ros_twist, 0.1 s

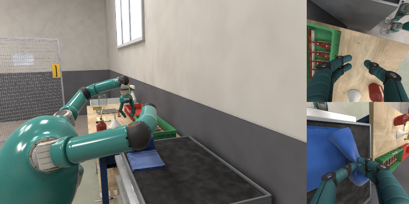R 479 48 1046, 1 60 -80, 2 80 60, 0, tips 0 -11 145, 12 6 146, -12 6 146. L 461 382 1097, 8 1 -100, -98 -19 -8, 28, tips 0 23 145, 12 -22 146, -12 -22 147. Camera 203 -1064 1469, 28 94 -19, 96 -29 -2

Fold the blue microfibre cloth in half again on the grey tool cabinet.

right_twist: {linear: {x: -0.008, y: -0.159, z: 0.025}, angular: {x: 0.69, y: -0.03, z: 0.03}}
right_gripper: {position: 0.000}
right_thumb: {thumb_x: 0.000, thumb_y: 0.000, thumb_z: 0.000}
right_index: {index_x: 0.000, index_y: 0.000, index_z: 0.000}
right_middle: {middle_x: 0.000, middle_y: 0.000, middle_z: 0.000}
left_twist: {linear: {x: 0.000, y: 0.000, z: 0.000}, angular: {x: 0.00, y: 0.00, z: 0.00}}
left_gripper: {position: 0.028}
left_thumb: {thumb_x: 0.000, thumb_y: 0.000, thumb_z: 0.000}
left_index: {index_x: 0.000, index_y: 0.000, index_z: 0.000}
left_middle: {middle_x: 0.000, middle_y: 0.000, middle_z: 0.000}
